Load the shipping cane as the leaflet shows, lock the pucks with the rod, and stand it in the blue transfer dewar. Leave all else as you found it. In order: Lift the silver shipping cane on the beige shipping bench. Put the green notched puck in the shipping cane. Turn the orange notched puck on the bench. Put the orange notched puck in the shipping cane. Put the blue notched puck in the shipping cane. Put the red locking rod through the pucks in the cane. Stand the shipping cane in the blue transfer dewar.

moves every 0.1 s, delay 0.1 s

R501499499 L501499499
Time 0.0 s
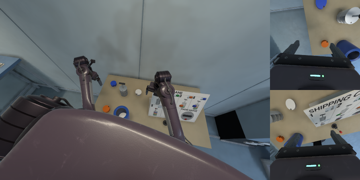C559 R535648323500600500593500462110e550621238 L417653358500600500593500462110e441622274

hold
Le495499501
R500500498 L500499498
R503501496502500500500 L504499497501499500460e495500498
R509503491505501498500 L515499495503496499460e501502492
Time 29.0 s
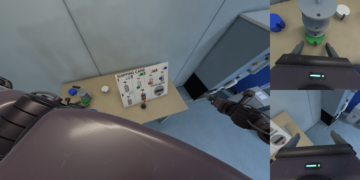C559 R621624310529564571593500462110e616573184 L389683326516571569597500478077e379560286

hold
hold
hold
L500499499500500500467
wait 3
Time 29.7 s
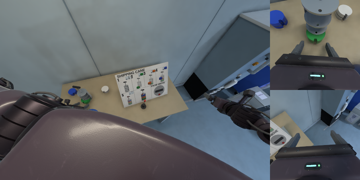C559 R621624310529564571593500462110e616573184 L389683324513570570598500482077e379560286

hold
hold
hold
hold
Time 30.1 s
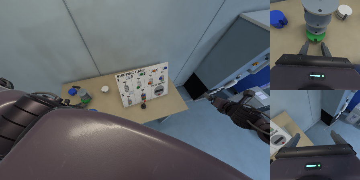C559 R621624310529564571593500462110e616573184 L389683324513570570598500482044e379560286

L501500501
L502500505
L502499509
L502499510
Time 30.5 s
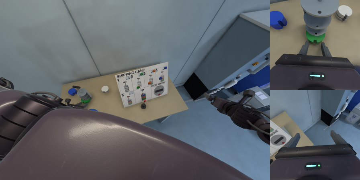C559 R621624310529564571593500462110e616573184 L389683326513571570598500482044e379560286

L502499510
L502499509
L501499508
L501499506
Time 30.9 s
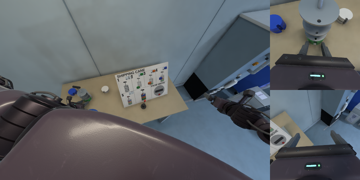C559 R621624310529564571593500462110e616573184 L390683330513570570598500482044e379560286

L501499504
hold
hold
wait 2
L499499491500500500540
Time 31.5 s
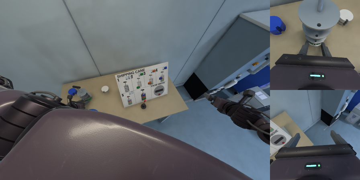C559 R621623310529564571593500462110e616573184 L391683332513571570598500482044e380559287

L497497481499500500540
L493490473497499500540
L491483472495498501540
L492475479492497501540
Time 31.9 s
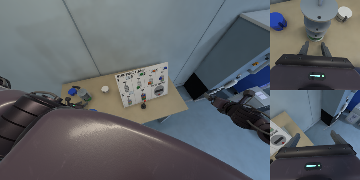C559 R621624310529564571593500462110e616573184 L389681325512572568599500483049e379557286

L493471487489496501500
L496475493490497501500
L498483495493499501500
L499491497
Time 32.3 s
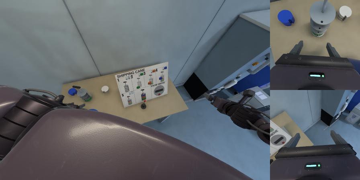C559 R621624310529564571593500462110e616573184 L386670318507581558599500488084e379539285

hold
hold
hold
hold
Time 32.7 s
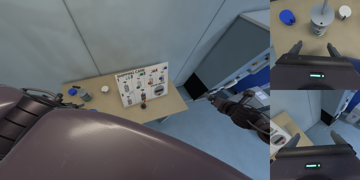C559 R621623310529564571593500462110e616573184 L386668318507583556599500488089e379536285

hold
B500499503
B499498514
B498495529
L500499498 B496492543
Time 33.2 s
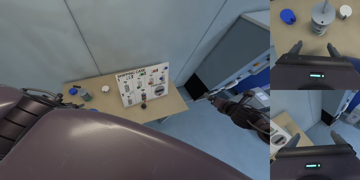C559 R621624310529564571593500462110e616573184 L386668318507583556599500488089e379536285

B495490554
B495489563
B495487569
B495487571
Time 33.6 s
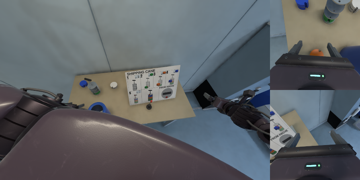C559 R621623310529564571593500462110e616573184 L386668318507583556599500488089e379536285

B495487569
B495489564
B496490556
B497492545
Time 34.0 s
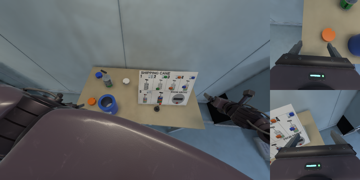C559 R621624310529564571593500462110e616573184 L386668318507583556599500488089e379536285

B498494532
B498497517
hold
hold
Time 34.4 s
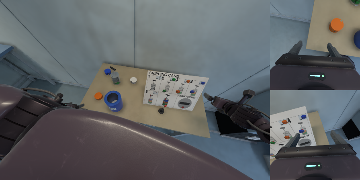C559 R621624310529564571593500462110e616573184 L386668318507583556599500488089e379536285

hold
hold
hold
L506500504497499500500
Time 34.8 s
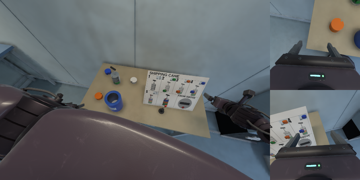C559 R621624310529564571593500462110e616573184 L386668318507583556599500488089e379536285

L514502511493497501500
L522503518488496501500
L527503523485495501500
L529503524483495501500
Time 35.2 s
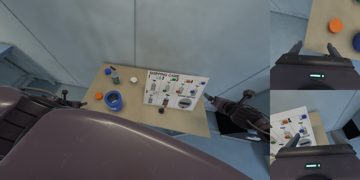C559 R621623310529564571593500462110e616573184 L392669323505588547600499492089e380533285

L529503524483495501500
L528504523483495501500
L528505523483495501500
L527505521484495500500
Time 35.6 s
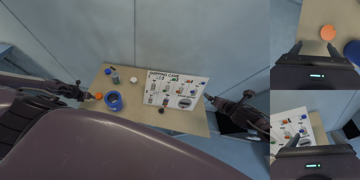C559 R621624310529564571593500462110e616573184 L404671334501597525600500499089e379538286

L525505518485495500500
L520504513488496500500
L514503507492498499500
L506501502
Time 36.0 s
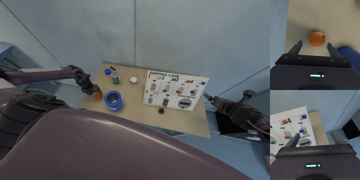C559 R621624310529564571593500462110e616573184 L415673342500600503600500507089e381557292

L501500499499500500500
hold
hold
hold
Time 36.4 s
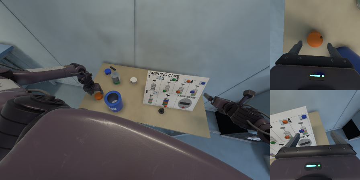C559 R621623310529564571593500462110e616573184 L416673343500600500600500507089e383560293

L500508500
L500516500500501500500
L500521499
L500522499500501501500
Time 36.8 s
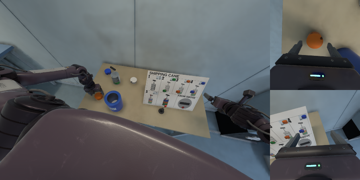C559 R621624310529564571593500462110e616573184 L416677343500600500600500507089e383563294

L500520498
L500514499501501500500
L500507499
hold
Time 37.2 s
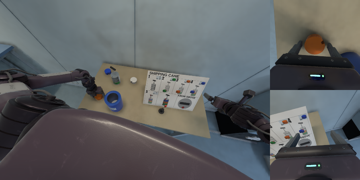C559 R621624310529564571593500462110e616573184 L417686343500600500600500505089e386568295

hold
hold
L499499500500500500460
L499499500500500500460
L500499499500500500460
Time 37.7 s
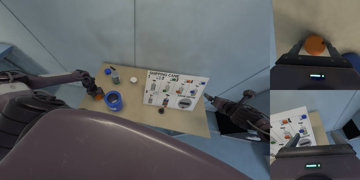C559 R621624310529564571593500462110e616573184 L416686343500600500600500505089e386569295

L501499499
L500499499500500500460
L500499499500500500490
L500498499500500500490
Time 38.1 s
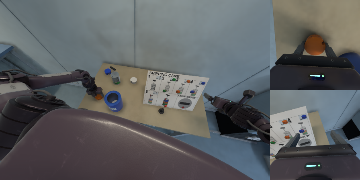C559 R621624310529564571593500462110e616573184 L416686343500600500600500505066e386569295

L500496500500500500490
L500496500500506500500
L500497499500517500500
L500498499500529500500
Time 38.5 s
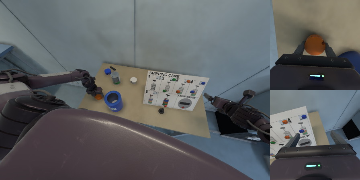C559 R621623310529564571593500462110e616573184 L417686343500600500600500497066e386568295

L500498499501540500500
L500499499500546500500
L500499499500548500500
L500498499500548500500
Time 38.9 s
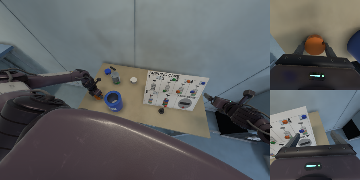C559 R621623310529564571593500462110e616573184 L417685343500600500580500440066e386568295

L500498499500548500500
L500499499500548500500
L500499499500548500500
L500498499500548500500
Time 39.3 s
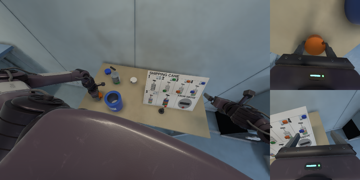C559 R621623310529564571593500462110e616573184 L416686343500600500519500402066e386567296

L500499499500548500500
L500499499501548500500
L500499499501548500500
L500498499500543500500
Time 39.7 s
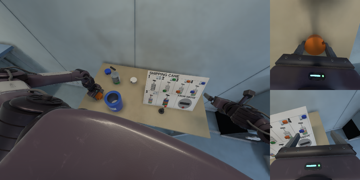C559 R621624310529564571593500462110e616573184 L416686343500600500448500415066e386567296

L501498499500535500500
L501500499500523500500
L500501499
L500501499500502500500
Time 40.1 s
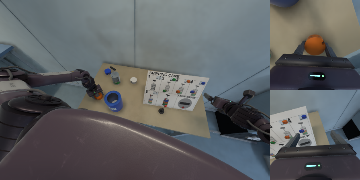C559 R621624310529564571593500462110e616573184 L417686343500600500416500446066e386566296

hold
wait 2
L500499499500500500522
hold
hold
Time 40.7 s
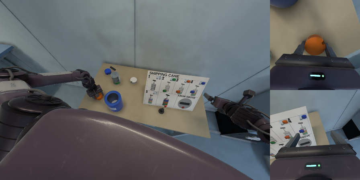C559 R621624310529564571593500462110e616573184 L416686343500600500416500446066e386567296

hold
hold
hold
L500499499500498499500
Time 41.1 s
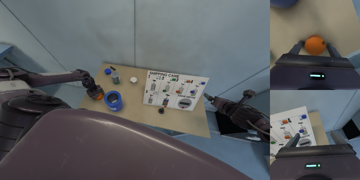C559 R621624310529564571593500462110e616573184 L417686343500600500416500446088e386567296

L500499499499494499500
L499499499497490498500
L500499498496486497500e503500505
L500499497496484496500
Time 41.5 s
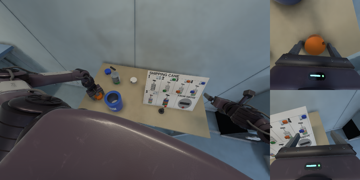C559 R621624310529564571593500462110e616573184 L416686343502600497422500437088e386567297

L500498499496483495500
L500499498496483495500
L500499498496483495500
L500499498496483495500
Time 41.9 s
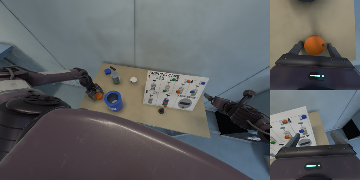C559 R621623310529564571593500462110e616573184 L417686342511599492441500419088e386567297

L500498499497483495500
L501498499498484495500
L501498499498484494500
L501499500498483494500
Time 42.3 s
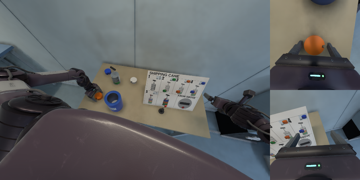C559 R621623310529564571593500462110e616573184 L417685342521597492464500407088e386566296

L500499500498483494500
L500498499499483494500
L500498500500483494500
L501498500500484493500
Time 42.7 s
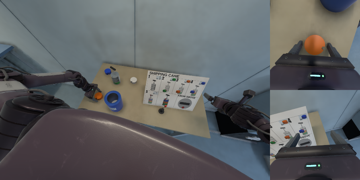C559 R621623310529564571593500462110e616573184 L417685343531595496489500401088e384564294

L501498500500484494500
L501499500501483494500
L501499499501483494500
L501499499501483494500
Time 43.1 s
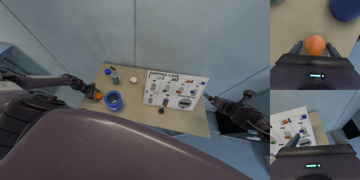C559 R621623310529564571593500462110e616573184 L417685343540592506515500401088e382562292

L502500499502483494500
L501500499503483494500
L501500499503483494500
L500499499503484495500
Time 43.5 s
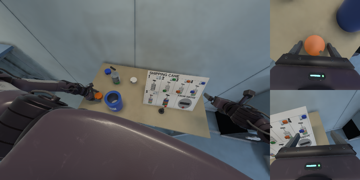C559 R621623310529564571593500462110e616573184 L418685343545587520540500408088e381559290

L500499499503484495500
L500500499504483495500
L501500500504483495500
L500499499504483495500
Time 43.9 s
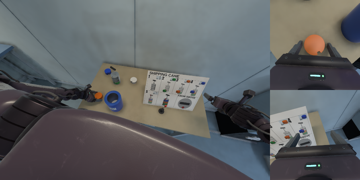C559 R621623310529564571593500462110e616573184 L418685343544583535562500422088e380558289

L500499499505483495500
L500500499505483496500
L499500500505483496500
L499499500505484497500
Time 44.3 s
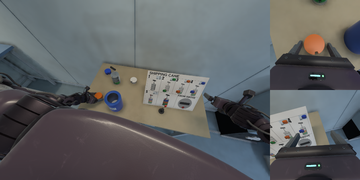C559 R621623310529564571593500462110e616573184 L418685344538577551580500441088e380559288

L498499499505485497500
L499499499505487498500
L499500499503491499500
L500500499502495499500
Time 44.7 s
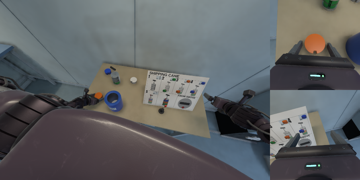C559 R621623310529564571593500462110e616573184 L417685344529572564591500459088e380563287

hold
hold
hold
L499499499500500500460
L499499499500500500460
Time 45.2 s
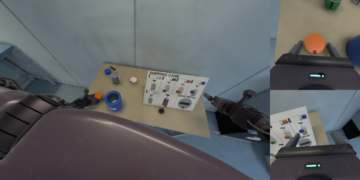C559 R621623310529564571593500462110e616573184 L417685344527571565592500462088e380564286

L500499499500500500460
hold
L500499500500500500460
L500499500500500500460
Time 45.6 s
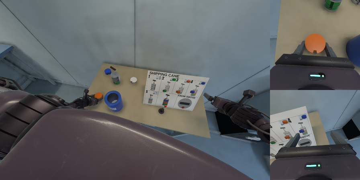C559 R621623310529564571593500462110e616573184 L417685344527571565592500462066e380564286

L500499500500500500490
L500499499500500500490
L501495500500500500490
L502487500
L508481507501503500500
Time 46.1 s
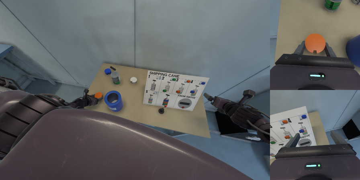C559 R621623310529564571593500462110e616573184 L417685344527571565592499462066e380563286

L517481517501506500500
L526483527500509500500
L530487533500511500500
L531490533500511500500
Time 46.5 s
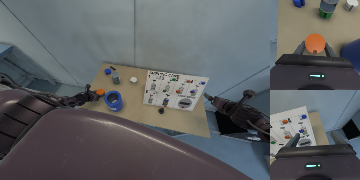C559 R621623310529564571593500462110e616573184 L424677351532571563589500454066e380558288

L529491530500510500500
L524491524501509500500
L516493516501506500500
L510496508500503500500
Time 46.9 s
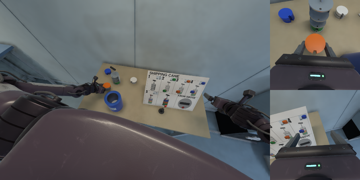C559 R621623310529564571593500462110e616573184 L436674364542571557581500441066e381562289

L503498503
L500498500
hold
hold
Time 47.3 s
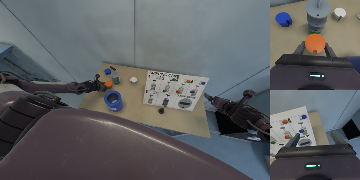C559 R621623310529564571593500462110e616573184 L439673367543571556579500439066e382564290

hold
L504498504500501499500
L508498509500502499500
L509498511
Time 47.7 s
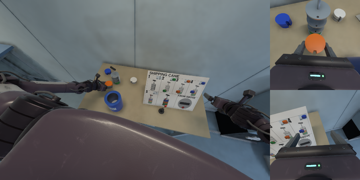C559 R621623310529564571593500462110e616573184 L440673368544571555578499438066e382564290

L508499510
L509499511
L512499513
L512498515
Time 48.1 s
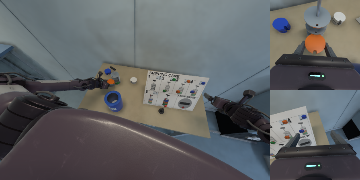C559 R621623310529564571593500462110e616573184 L444673374545571555578499437066e384568291

L513498515
L512499514
L510499512
L505498506
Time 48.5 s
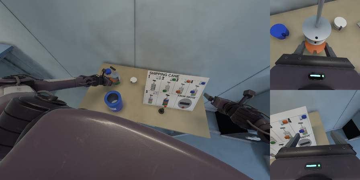C559 R621623310529564571593500462110e616573184 L449673380545571555578499437066e387573294

L502498501
hold
L500498499500500500500
hold
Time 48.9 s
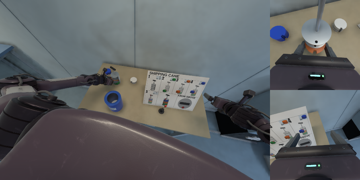C559 R621623310529564571593500462110e616573184 L451673382545571555578499437066e388575295

L500499499500500500514
L499499499500500500511
hold
hold
L500499499
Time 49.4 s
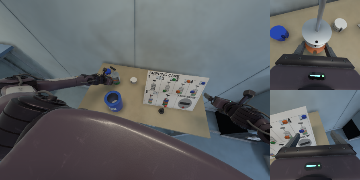C559 R621623310529564571593500462110e616573184 L450673382545571554578499437067e388575295

hold
L499500497
L494500490
L488500484500499500500
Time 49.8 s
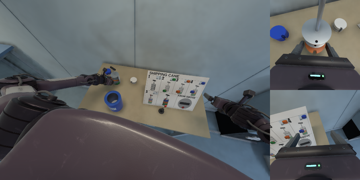C559 R621624310529564571593500462110e616573184 L450673381545571555578499437077e388575294

L486500482501499500500
L488500484
L493500490
hold
